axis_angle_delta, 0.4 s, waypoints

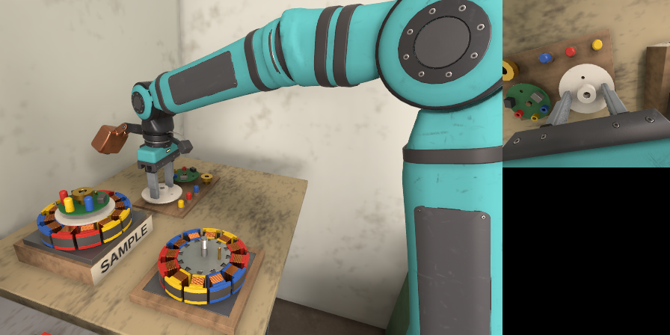R 752 -66 36, 0 0 -100, -29 96 0, 56. Base. Camera 215 364 408, 49 -77 -42, -83 -56 6

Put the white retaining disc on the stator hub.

rotation: 0.61 0.75 -0.24 0.3; gripper: 0.0
base: 0.0 0.0 0.0
